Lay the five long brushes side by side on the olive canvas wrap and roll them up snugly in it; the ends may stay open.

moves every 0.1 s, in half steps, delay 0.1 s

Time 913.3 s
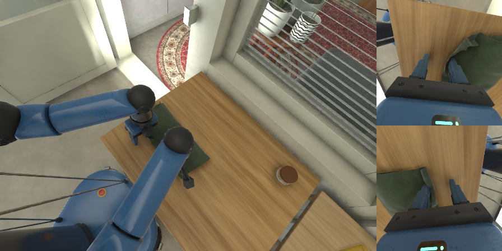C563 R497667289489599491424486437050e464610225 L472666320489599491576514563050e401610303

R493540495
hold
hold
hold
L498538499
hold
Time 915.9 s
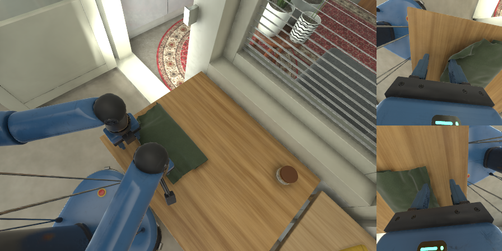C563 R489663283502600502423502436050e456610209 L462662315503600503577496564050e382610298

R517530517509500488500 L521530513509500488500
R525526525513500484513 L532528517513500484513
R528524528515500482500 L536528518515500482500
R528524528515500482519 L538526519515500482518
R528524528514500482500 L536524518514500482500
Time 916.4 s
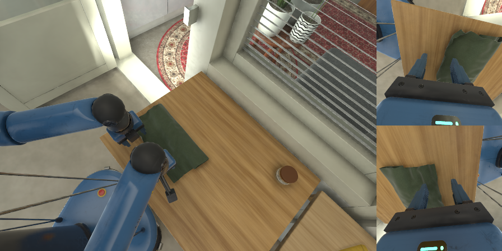C563 R494660288512599511424516437063e456610208 L468660318513599511576483563063e382610298

R526526527514500482507 L538524519514500482507
R527526525515500482500 L538524519515500482500
R530528527515500482503 L539528520515500482503
R536534534513500484500 L544536524513500484500
R538540539512500485503 L549540528513500484504
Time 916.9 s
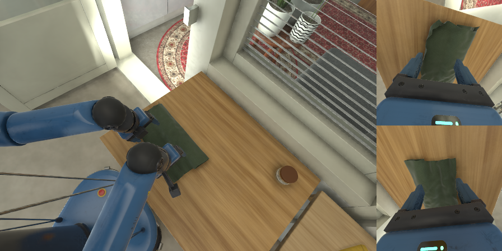C563 R502656295529593524428537441079e456610208 L479656324529593525571462559079e383610299

R540542540513500484500 L550540531513500484500
R540542540513500484504 L551540529512500485503
R540540540515500484500 L549540528512500485500
R531540530511500489500 L539540522510500487500
R514540514504500495500 L518540509505500493500
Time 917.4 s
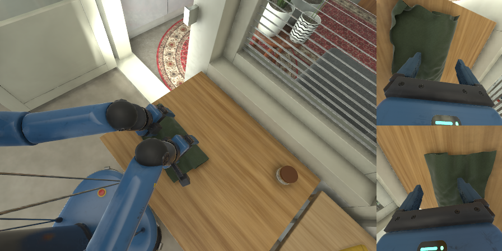C563 R513657306542584535435554446086e457611213 L493656331542584535565446553086e389611300

hold
hold
hold
R502548501 L500548500
R503558503 L501556503
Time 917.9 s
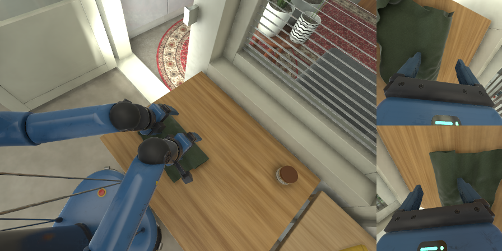C563 R515657308544583536436557447086e458611214 L495656333544582537563443552086e390611300

R505558504 L505556504
R507552505 L507552505
R509548506 L508548507
R510544508 L510544508
R510542508 L510542508
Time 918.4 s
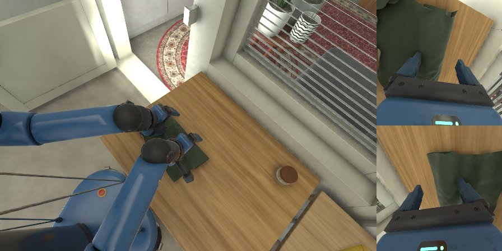C563 R516661309543583536436556447086e459611216 L496660334544582537563443552086e392611300

R510542508 L510542508
R510540508 L510542508
R509538510 L510540508
R508536507 L510538508
R508534507 L509536506
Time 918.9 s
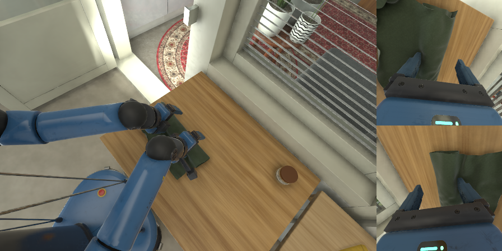C563 R519661312543583536436556447086e460611219 L499660336544582536563443552086e395611301

R507534505503500499500 L507534505503500499500
R507534505503500497500 L507532505503500497500
R505532504502500494500 L507530505504500495500
R505530504502500494500 L507530505
R505530504503500497500 L507532505501500496500
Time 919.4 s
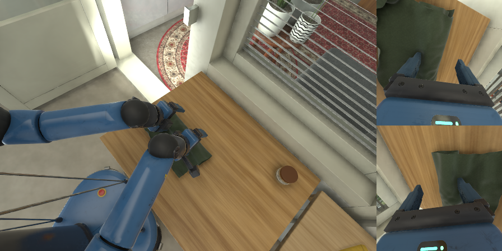C563 R521659313545581537438559448086e460611220 L501658337545580538562441551086e396611301

R505530504503500497500 L505530504501500496500
R502528501500500500500 L500530500
R495528496 L495530496499500502500
R488534491499500504500 L488534491499500504500
R482544485497500503500 L484540487497500503500
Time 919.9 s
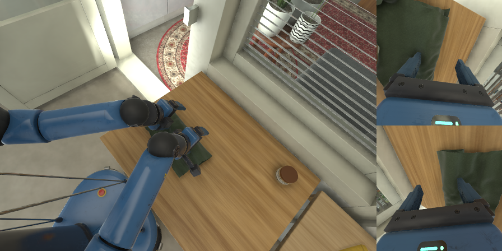C563 R521656314546580538438560449086e460611219 L501656338547580539561440551086e396611301

R484552485497500503500 L482550486497500503500
R487558490497500503500 L485558488499500504500
R494558498 L495558496
R503554503 L503552503
R509550506 L508548507
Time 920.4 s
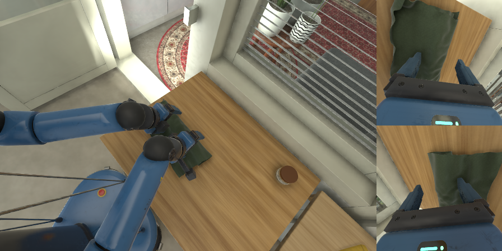C563 R518659311544582536437557447086e459611217 L498659335544582537563442552086e393611300

R510544508 L510544508
R512542509 L510542508
R512540509 L509542510
R510540506 L509540510
R510540506 L510538508
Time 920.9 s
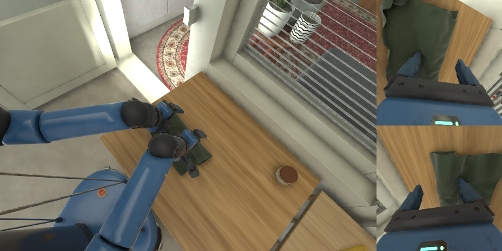C563 R520661313544582536437557447086e461611220 L500660337544582537563442552086e396611301

R510538508 L510538506
R508534507 L509536506
R506532507503500499500 L507534505501500498500
R504532506503500497500 L507530505501500496500
R505530504 L507530505501500496500
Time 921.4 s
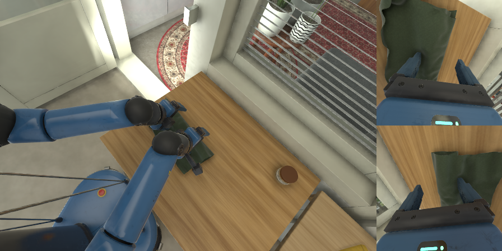C563 R523660315544582537437557448086e462611222 L503659339544582537563442552086e398610302

R507528505503500497500 L507530505503500497500
R507530505504500495500 L504530506503500497500
R505530504 L503530503503500497500
R500528500 L500530500
R495528496499500502500 L495530496497500501500
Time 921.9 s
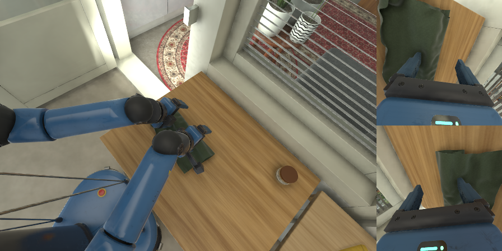C563 R524657316547580539439561449086e462611222 L504657340547579539561439550086e398610302

R488536491497500503500 L488536491497500503500
R484544487497500503500 L484542487499500504500
R488544491 L489544489
hold
L500540500
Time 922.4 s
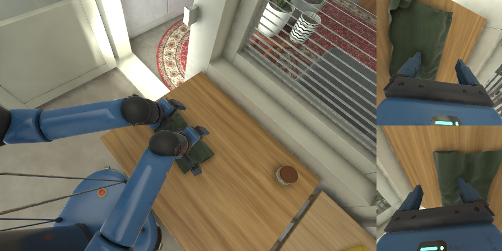C563 R522656314545581537438559448086e461611220 L501656338545581538562441551086e397611301

R500540500
R498542499499500502500 L498540499
R492550493 L494548493497500501500
R490556487497500503500 L489556489497500503500
R495556491 L494558493
